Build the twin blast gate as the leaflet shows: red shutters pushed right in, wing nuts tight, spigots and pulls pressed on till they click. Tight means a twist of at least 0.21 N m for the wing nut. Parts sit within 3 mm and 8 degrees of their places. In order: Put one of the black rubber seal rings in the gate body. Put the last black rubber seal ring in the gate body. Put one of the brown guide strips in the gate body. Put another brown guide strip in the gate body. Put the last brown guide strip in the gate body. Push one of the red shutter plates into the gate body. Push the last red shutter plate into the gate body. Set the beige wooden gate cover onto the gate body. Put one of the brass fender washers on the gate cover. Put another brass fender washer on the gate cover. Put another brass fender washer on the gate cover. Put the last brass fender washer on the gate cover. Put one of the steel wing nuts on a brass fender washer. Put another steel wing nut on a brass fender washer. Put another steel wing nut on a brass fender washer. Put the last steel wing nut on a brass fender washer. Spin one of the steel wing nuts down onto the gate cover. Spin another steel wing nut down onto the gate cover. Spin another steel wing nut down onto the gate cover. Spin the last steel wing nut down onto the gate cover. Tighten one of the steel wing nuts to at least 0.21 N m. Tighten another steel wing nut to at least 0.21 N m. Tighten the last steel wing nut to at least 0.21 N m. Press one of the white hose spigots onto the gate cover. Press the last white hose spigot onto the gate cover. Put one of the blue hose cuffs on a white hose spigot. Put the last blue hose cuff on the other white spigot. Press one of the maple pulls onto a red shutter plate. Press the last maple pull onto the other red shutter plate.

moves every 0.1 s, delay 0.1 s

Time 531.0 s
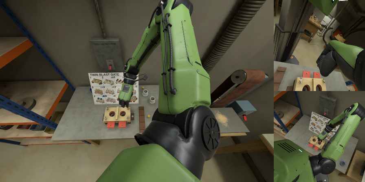C551 R484625320492598482469480407000t521544580i517548625m506543575r490540566e527521345 E451552

R500514499e499514500
R499520499e499519500
R499524500e499523500
R499527501e499524501
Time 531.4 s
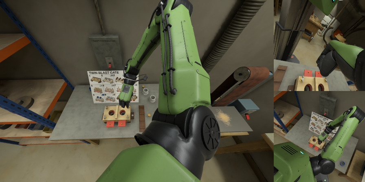C551 R484625320492598482469481407000t521544580i517548625m506543575r490540566e527520346 E451552

R499525500e499524500
R499523500e500522500
R499523500e499522500
R499523500e499522500
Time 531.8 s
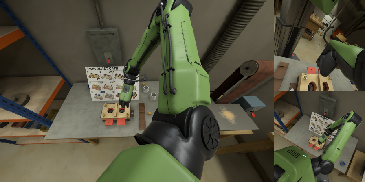C551 R484626320492598482469481407000t521544580i517548625m506543575r490540566e527520346 E451552

R499524499e499523500
R499523499e499522500
R499523500e500522500
R499522500e500522500
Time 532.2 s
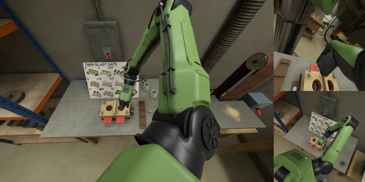C551 R484626320492598482469481407000t521544580i517548625m506543575r490540566e527522346 E451552

R499523500e500522500
R499523500e499522500
R499522500e499522500
R499518500e500520499
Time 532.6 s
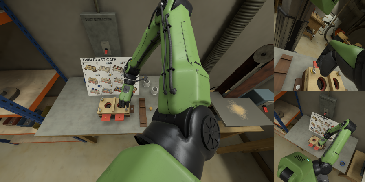C551 R484626320492598482469481407000t521544580i517548625m506543575r490540566e527520346 E451552

R499513500e500515499
Re500508499
R500501499
hold
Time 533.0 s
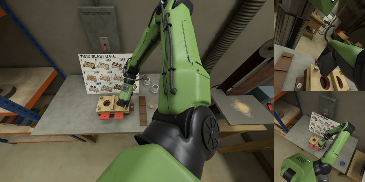C551 R483625320492598482469480407000t521544580i517548625m506543575r490540566e527521345 E451552

hold
hold
R500502500e499503500
R500507500e499508500
R500513500e499514500
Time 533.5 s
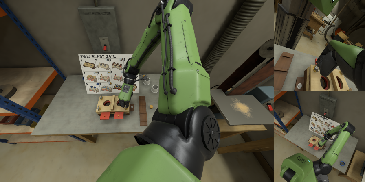C551 R484625320492598482469480407000t521544580i517548625m506543575r490540566e527521345 E451552

R500516500e499517500
R500514500e500515500
Re500508500
hold
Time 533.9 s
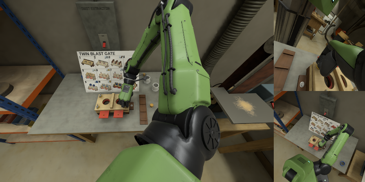C551 R484625320492598482469480407000t521544580i517548625m506543575r490540566e527521345 E451552

hold
hold
hold
R497500498501500500500
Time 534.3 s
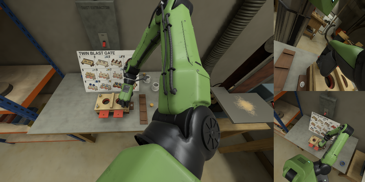C551 R484625320492598482469480407000t521544580i517548625m506543575r490540566e527521346 E451552

R495500496503501501500
R495500497504501501500
R497500498504501501500i500501500
R496500499503501502500
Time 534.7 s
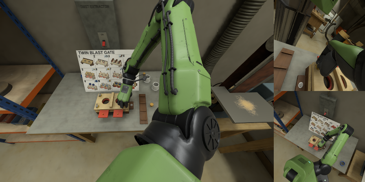C551 R482624319491598485468483407000t521544580i518546624m506543575r490540566e527519345 E451552

R495500499503501502500
R494499500503501502500i499503501
R495499501503501501500
R494500502503501501500
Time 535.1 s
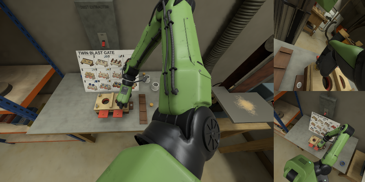C551 R481625318489599489467486407000t521543580i518543623m506543575r490540566e527519345 E451552

R494500502503501501500i499505502
R495499502
Ri498507502
Ri498509503
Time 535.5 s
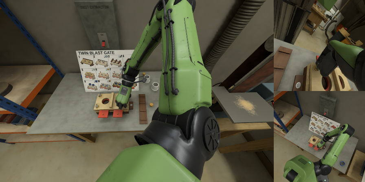C551 R480625318488599491466488407000t521544580i518542623m506543575r490540566e527518344 E451552

Ri497510503
hold
hold
R499500503499499500500i498510504
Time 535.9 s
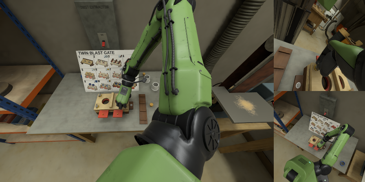C551 R480625318488599491466488407000t521544580i518543622m506543575r490540566e527518344 E451552

R501500502496499499500
R502500501496499498500i498509503
R502500500i498510503
hold
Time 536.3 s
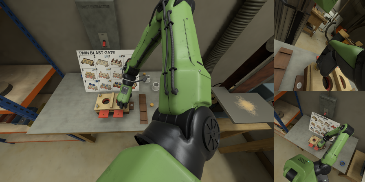C551 R481625318490599487467485407000t521544580i517550625m506543575r490540566e528519344 E451552

R500499500
R498500500502501501500i500499500
R496500500504501502500i501494498
R495500500504501502500i500497499
